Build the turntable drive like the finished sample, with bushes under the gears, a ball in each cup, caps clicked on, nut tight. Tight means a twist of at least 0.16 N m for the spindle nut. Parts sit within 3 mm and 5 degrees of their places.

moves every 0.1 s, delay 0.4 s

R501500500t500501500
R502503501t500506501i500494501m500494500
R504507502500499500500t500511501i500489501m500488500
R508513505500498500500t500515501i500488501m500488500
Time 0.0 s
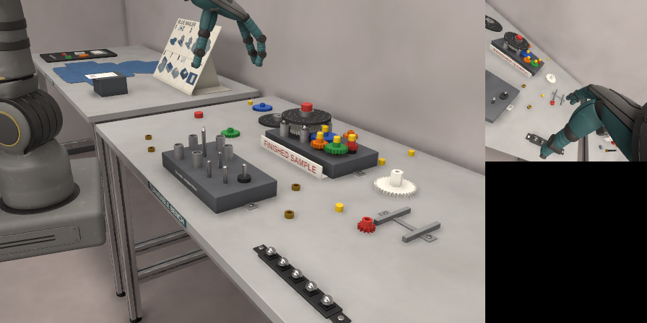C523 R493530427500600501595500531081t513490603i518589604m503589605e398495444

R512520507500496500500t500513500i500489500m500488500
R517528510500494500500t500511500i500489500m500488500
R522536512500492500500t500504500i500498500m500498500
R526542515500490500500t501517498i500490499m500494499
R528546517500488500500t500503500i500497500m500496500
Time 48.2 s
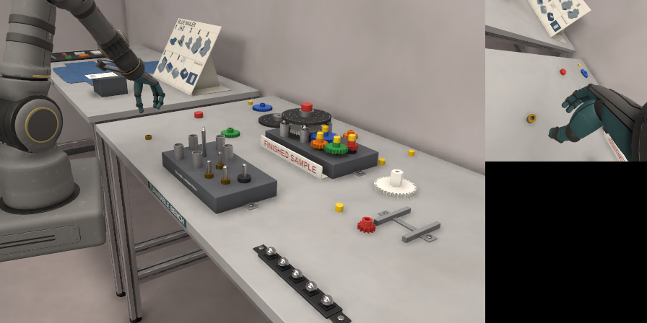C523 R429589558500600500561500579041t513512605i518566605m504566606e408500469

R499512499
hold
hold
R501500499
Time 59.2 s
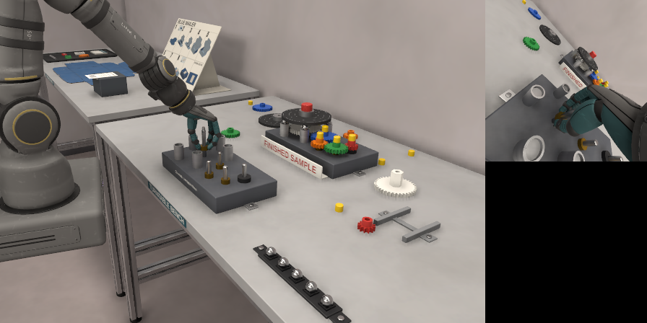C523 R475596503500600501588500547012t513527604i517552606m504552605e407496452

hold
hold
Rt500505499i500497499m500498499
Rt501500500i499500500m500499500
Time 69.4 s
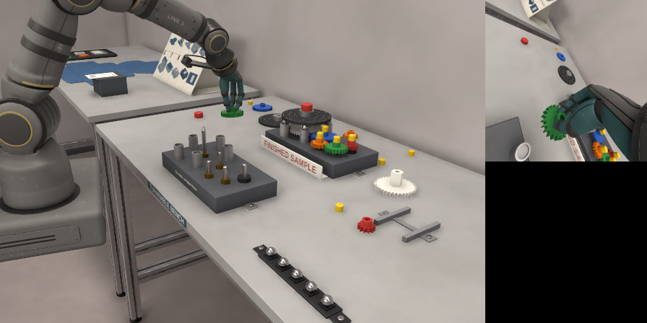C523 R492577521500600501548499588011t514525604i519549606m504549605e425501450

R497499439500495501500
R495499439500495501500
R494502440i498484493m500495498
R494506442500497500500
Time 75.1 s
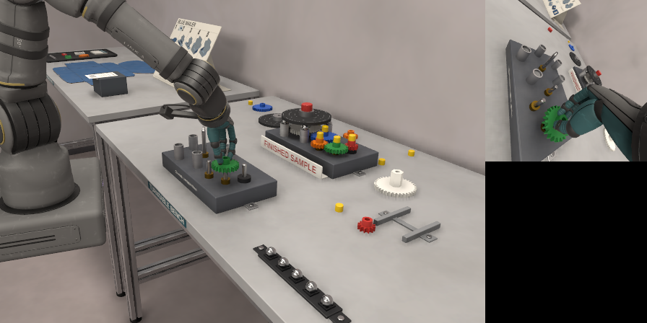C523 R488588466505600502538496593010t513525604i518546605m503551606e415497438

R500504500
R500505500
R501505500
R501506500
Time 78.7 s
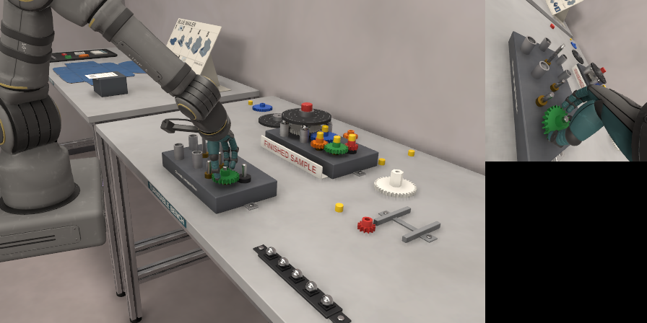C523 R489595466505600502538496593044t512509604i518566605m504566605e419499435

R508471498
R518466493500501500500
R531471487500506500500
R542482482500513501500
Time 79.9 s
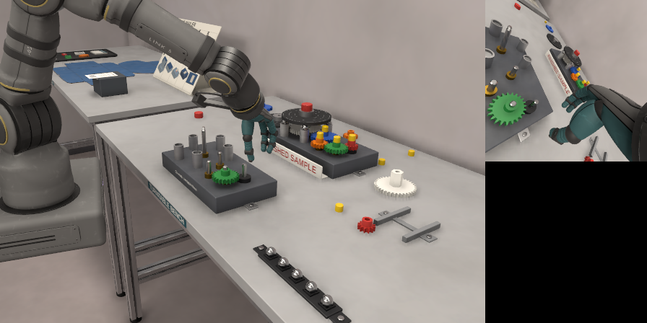C523 R510582457504600502562496578042t513512604i518566605m504566605e424501433

R531500486500523501500
R530500485500523501500
R530500484500523500500
R531500485500523500500
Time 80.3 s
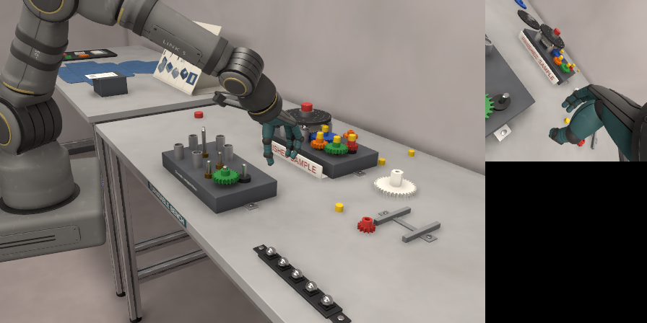C523 R521582453503600501580497560042t513512604i518566605m504566605e429503434

R532500486500523500500
R533501486500524500500
R534501485500524500500
R534502484500523500500
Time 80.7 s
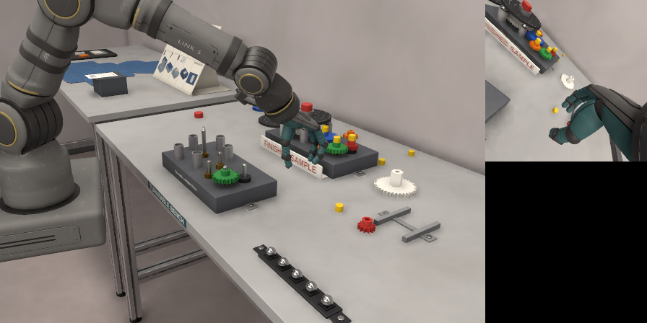C523 R530582448502600501592498538042t513512604i518566605m504566605e434506437

R535505483500523501500
R537510482500523501500
R537518483500521500500
R535525484500518500500
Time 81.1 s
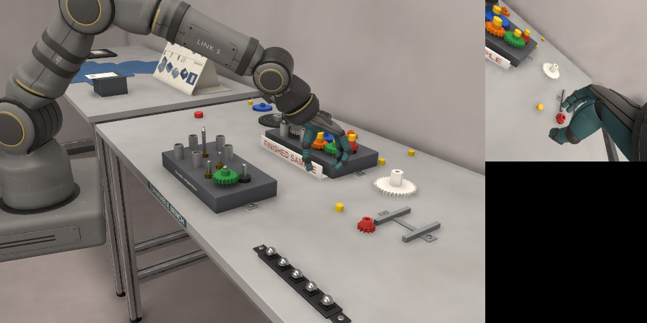C523 R541583444501600501599499513042t513512604i518566605m504566605e441511442

R529529487500513500500
R523529491500508500500
R516524494
R511518496
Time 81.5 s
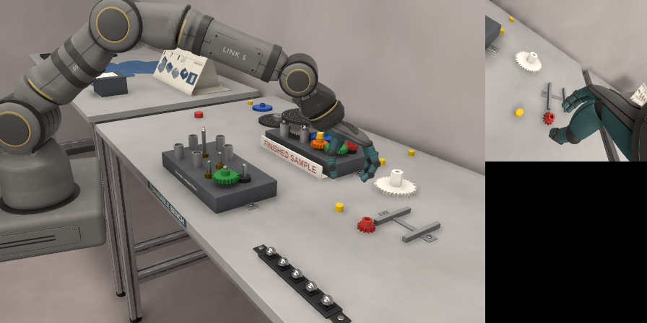C523 R552587439500600501599500490042t513512604i518566605m504566605e451521446

R507511497
R503506498
hold
hold
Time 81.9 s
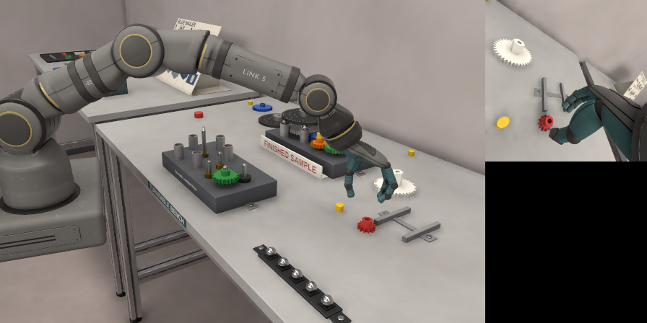C523 R559595436500600501599500483042t513512604i518566605m504566605e457530446

hold
R500500500
hold
hold
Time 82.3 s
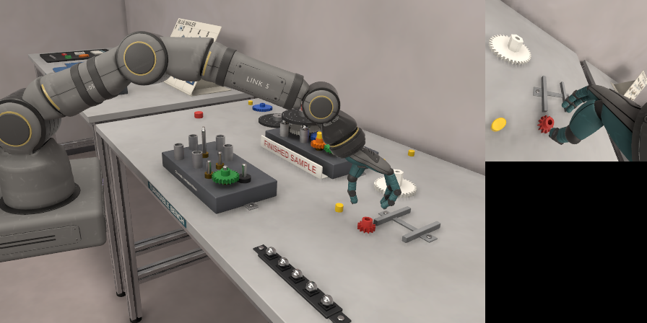C523 R560597436500600501599500483042t513512604i518566605m504566605e457532446

hold
R499502501
R499505501
R500509501
R500512500
R500516500
R500519499
R500519499
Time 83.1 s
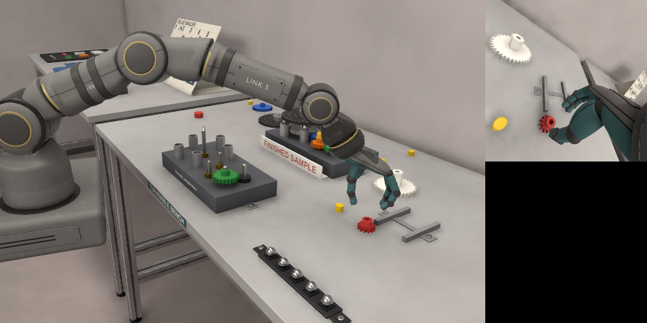C523 R559598436500600501599500483042t513512604i518566605m504566605e458532446

R500517499
R500512500
R499508500
R499505500
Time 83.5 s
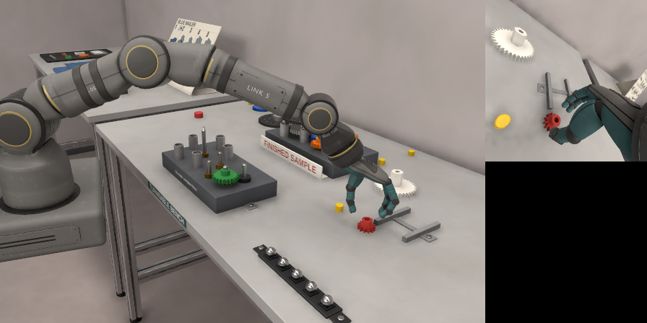C523 R559604436500600501599500483042t513512604i518566605m504566605e459534446

hold
hold
hold
Rt500503500i500497500m500498500
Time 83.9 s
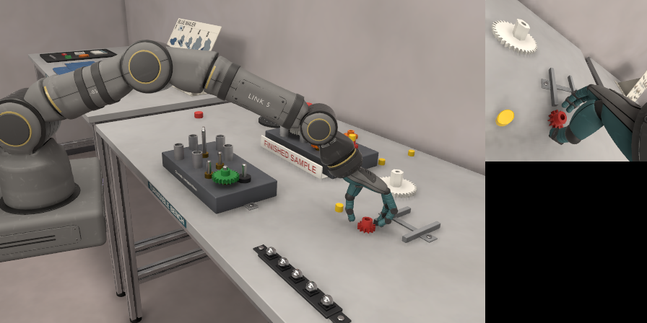C523 R559607436500600501599500483042t513512604i518566605m504566605e459536446

Rt500505500i500495500m500495500
hold
Rt500504500i500495500m500495500
Rt500503500i500496500m500495500
Rt500503500i500496500m500495500
Rt500503500i500496500m500495500
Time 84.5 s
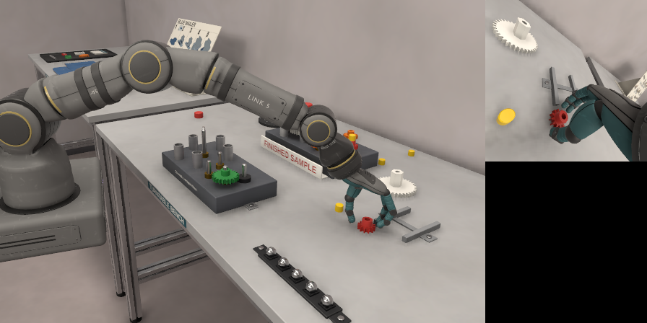C523 R559608436500600501599500483035t513515604i518563605m504563605e459536446

Rt500503500i500496500m500495500
Rt500503500i500496500m500495500
Rt500503500i500496500m500495500
Rt500504500i500496500m500495500
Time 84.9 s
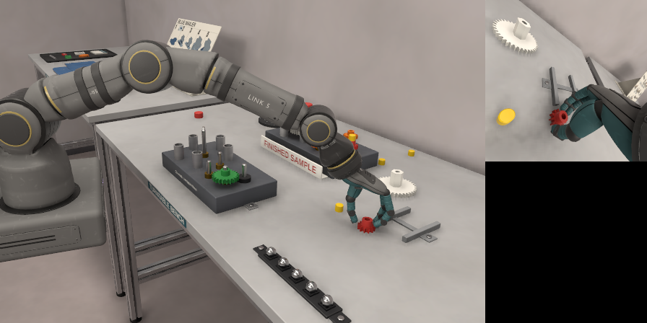C523 R559607436500600501599500483027t513518604i518558605m504557605e459536446

Ri500495500m500495500
Rt500504500i500495500m500495500
Rt499500500i500498500m500499500
Rt500506499i500498499m500499499
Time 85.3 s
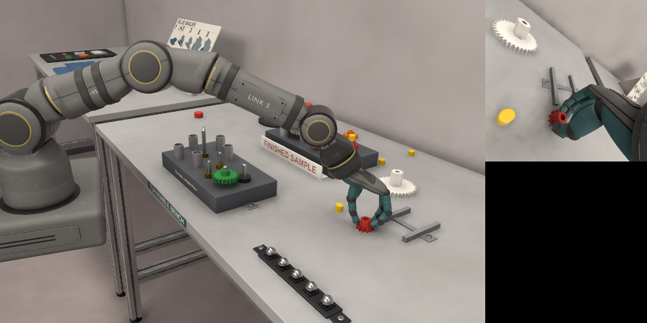C523 R559607436500600501599500483018t513522604i518553605m504551605e459536446

Rt501511497i499495498m500497498
Rt502515496i499493497m500496498
Rt501509497i499496498m500497498
Rt501509498i500494498m500496498
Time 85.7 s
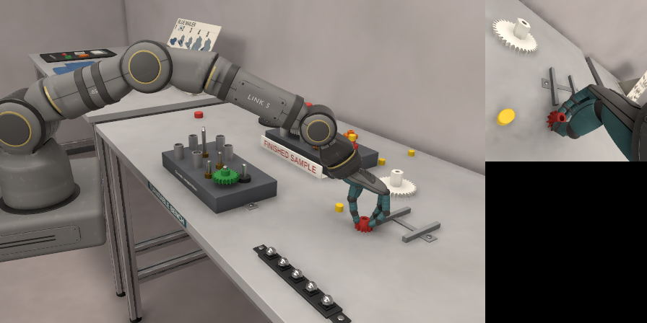C523 R559607436500600501599500483015t513522605i518550606m504549606e459536446

hold
Rm500496499
hold
hold
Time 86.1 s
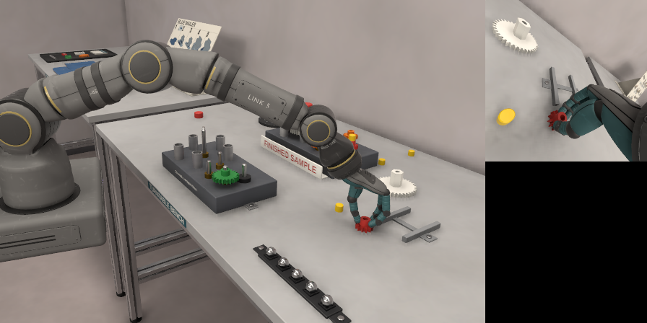C523 R559607436500600501599500483013t513524604i517551605m504549605e459536446

R500496500
R500491500
R500482500
R500474500
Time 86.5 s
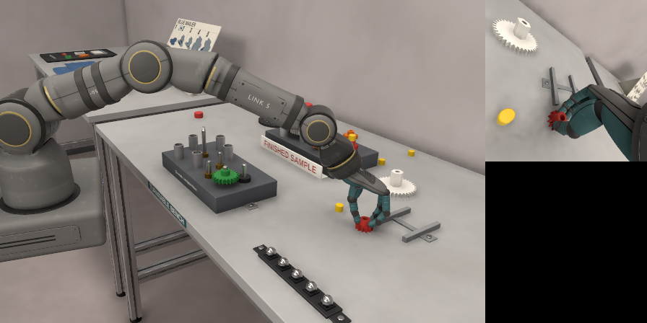C523 R559607436500600501599500483013t513524604i518550605m503548605e459536446

R498465501
R494458503
R485454508
R476453514500499500500
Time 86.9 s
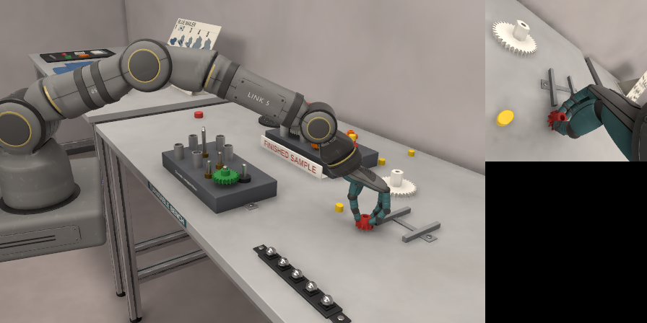C523 R559605436500600501599500483013t513524604i518550605m503548605e458534446

R465459521
R457468526500498500500t500511497i499493498m500496498
R451479528t500512497
R449488528500498500500t501514496i499492497m500495498
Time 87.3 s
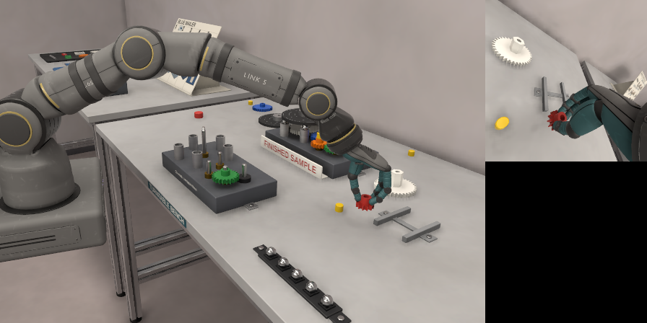C523 R557592437500600501599500483013t513524604i518550605m503548605e454525447

R448492528
R447494528500498501500t501513496
R446495529
R446496531500498501500
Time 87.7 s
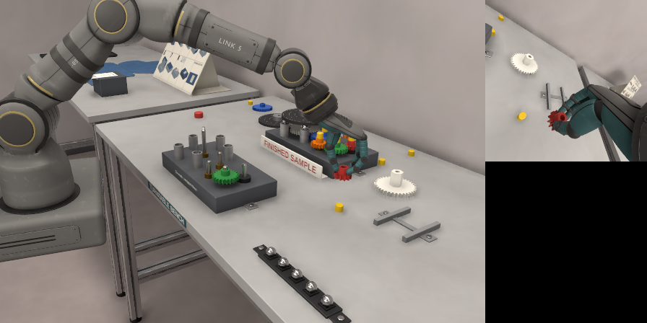C523 R544582445501600501599499485012t513524604i518550605m503548605e440510452

R445497531
R446499531500498501500
R450504528
R457508525
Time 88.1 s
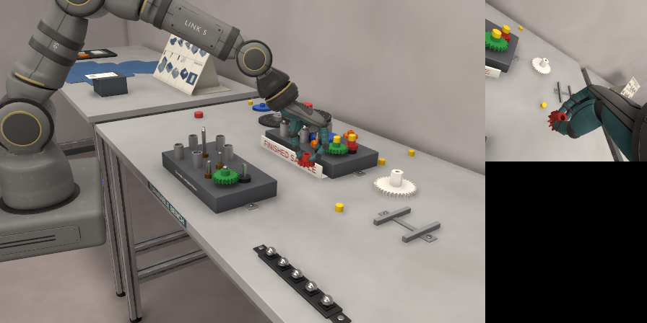C523 R527580454501600501599499487012t513525604i518550605m503548605e426502454

R466511520
R473512516
R481511511t500508498i500494498m501496498
R487509508
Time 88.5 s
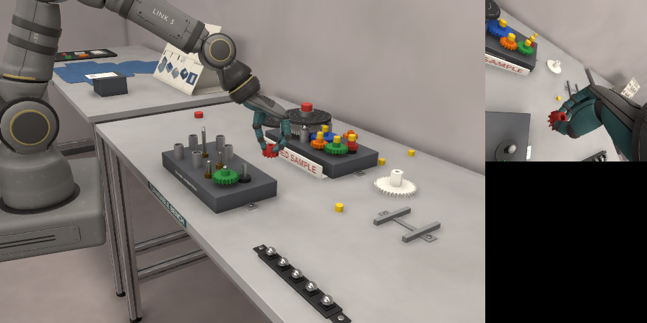C523 R510580463501600501599499488012t513525604i518550605m503548605e413497452

R493506504
R497503502
hold
hold
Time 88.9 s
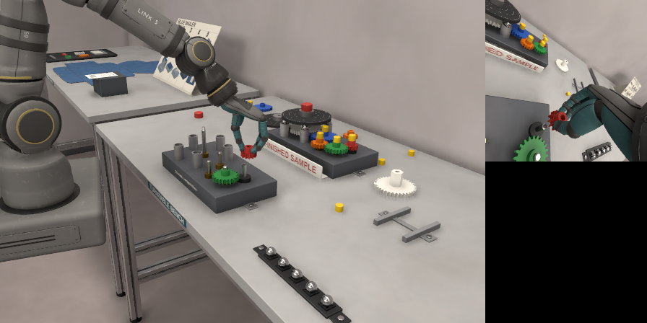C523 R502583468501600501599499488012t513524604i518550605m503548605e410496451

hold
hold
R501501499500501500500
R501503499
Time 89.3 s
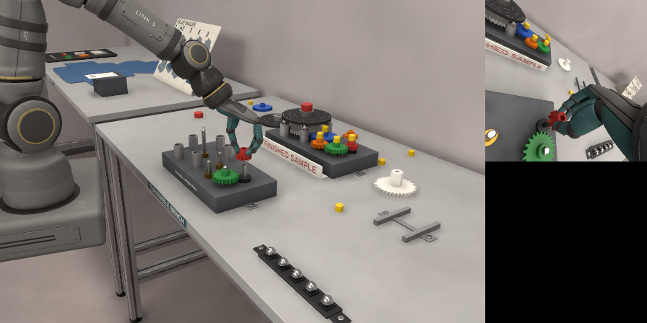C523 R500584469500600501599500488012t513524604i518550605m504548605e409496451

R502505499499502500500
R502506500
R502505500499502500500
R501505500
R501504499
R501504499500501500500
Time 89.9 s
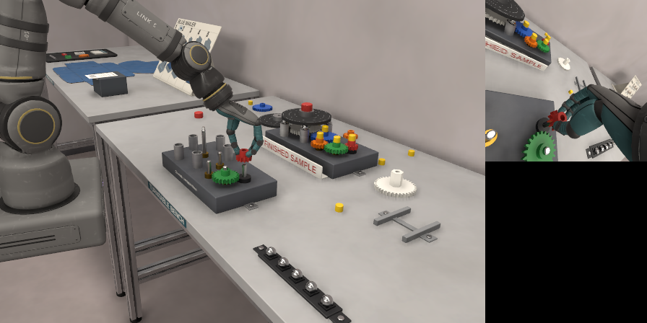C523 R501586469500600500599500487012t513524604i518550605m504548605e410496452

R501504499
R501504500
R501504500
R501504500
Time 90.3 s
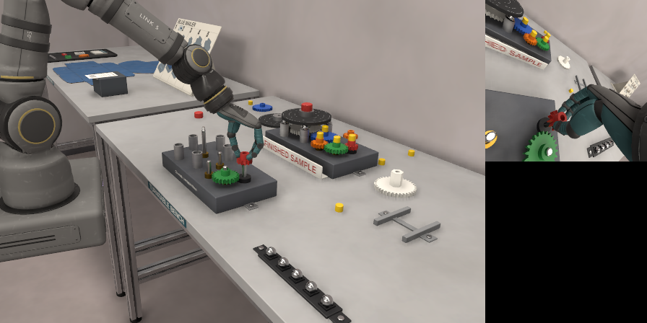C523 R501587469501600500599499486012t513524604i518550605m504548605e411496453

R501504500t501511497
R501500500
Rt501510498m500497499
hold
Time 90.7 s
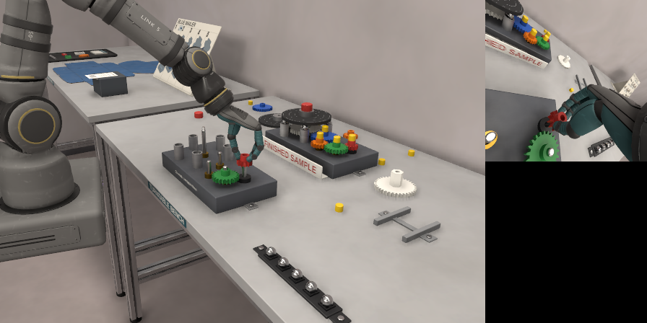C523 R501588469501600500599499485012t512524604i518549605m504548605e412497454

hold
hold
hold
hold
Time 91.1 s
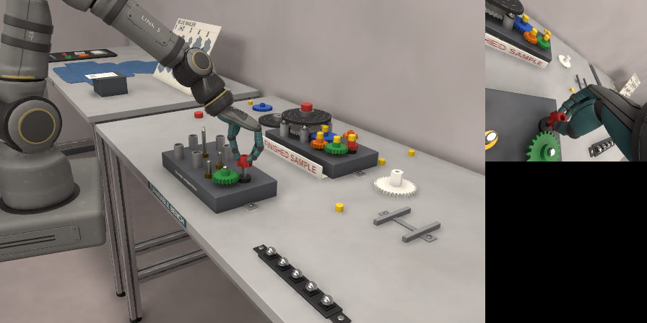C523 R501588469500600499599499485012t512524604i518549605m503548605e412497454

R500502500
R500504500
R500507499
R500507499
R500508499
R501507499
R501507499
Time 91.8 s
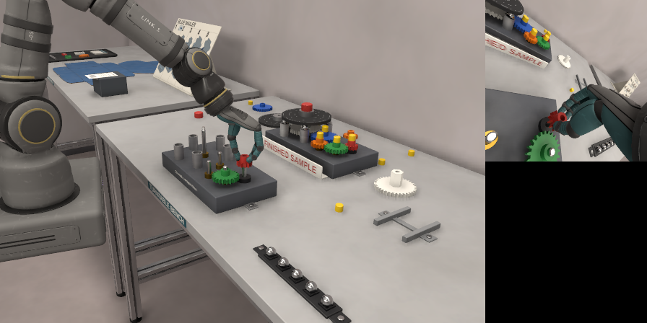C523 R501589469501600499599499485012t512524605i518549605m503548605e412497454

R501506499
R501505499t502510497i499495499
R502505500
R501505500
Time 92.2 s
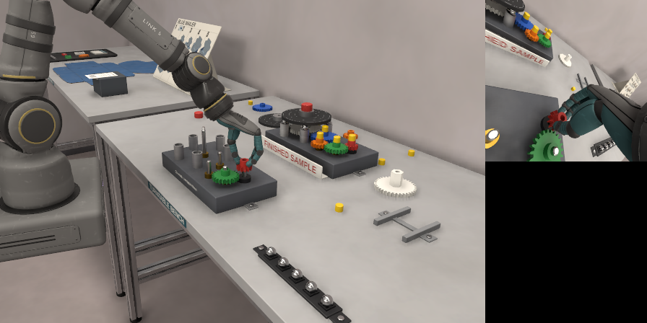C523 R501591469501600499599499485012t512524605i518549605m503548605e413497455

R501505500t501512497i499494498
R501505500t501513496
R501504500t501511497i500495498
R501503500
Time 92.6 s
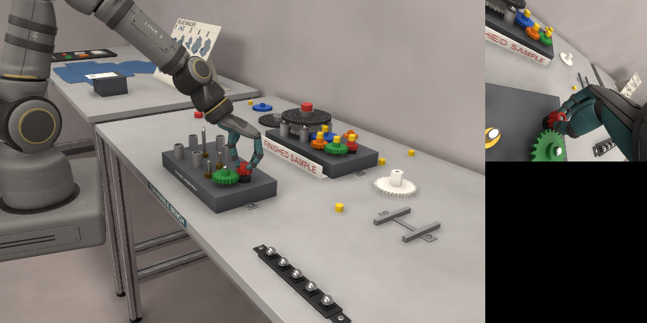C523 R501593469501600500599499485012t513524604i518550605m503548605e414498456

Rt500512497
Rt501513496i499494497m500496498
Rt501514495i499493497
hold
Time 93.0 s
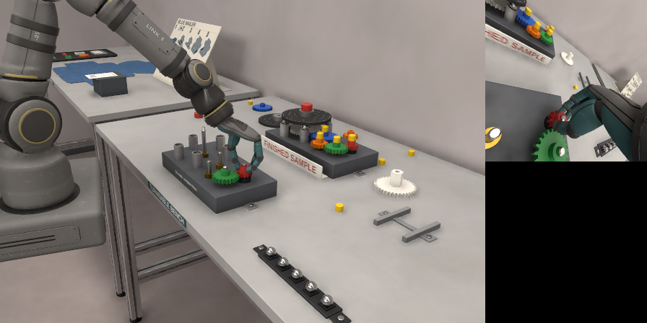C523 R501594469501600499599499485012t513524604i518549605m503548605e415498457

Rt501513496i500494498
Rt500506499i500497499m500498499
Rt500500501i500501500m500501500
Rt500499500
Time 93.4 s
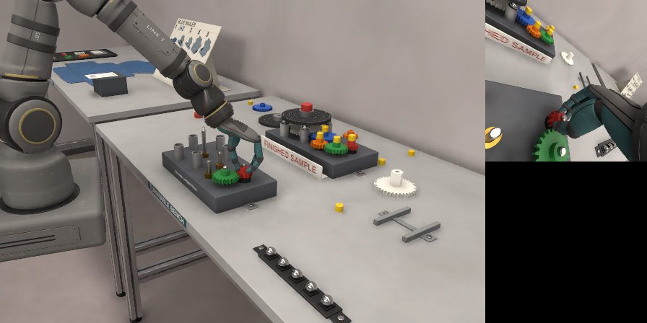C523 R501595469501600499599499485012t513524604i517549605m503548605e415498457

Rt500499500i500502500m500502500
Rt500498500i500502500m500503500
Rt500497500i500504500m500504500
Rt500490499i500511500m500513500
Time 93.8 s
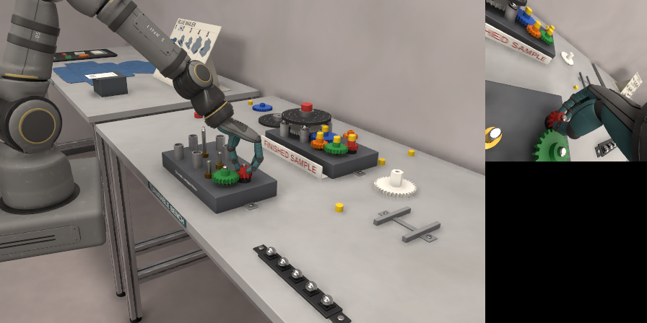C523 R501595469501600500599499485014t513522605i518550605m503548605e415498457

Rt500490499i500513500m500515500
Rt500494500
Rm501506500
hold
